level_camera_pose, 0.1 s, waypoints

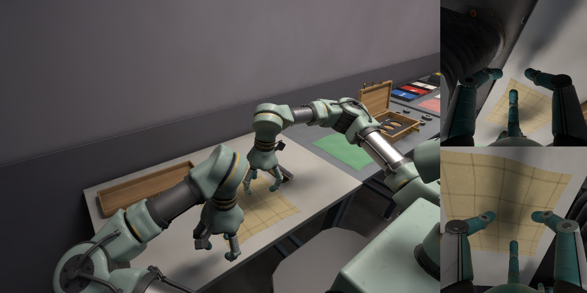R 138 540 593, 0 100 0, 18 0 -98, 70, tips 0 -44 147, 37 21 146, -37 22 147. L 15 526 361, 1 100 0, -100 1 -4, 44, tips 0 30 147, 26 -15 146, -26 -15 146. Base. Camera 618, 1 55 83, 100 -2 0
R535635398500600500518500402070t500500500i500500500m500500500 L504632340501600500400501496044t500500500i500500500m500500500 B500500500

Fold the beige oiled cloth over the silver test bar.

R539633407500600500491500400071 L504632340501600500400501497044
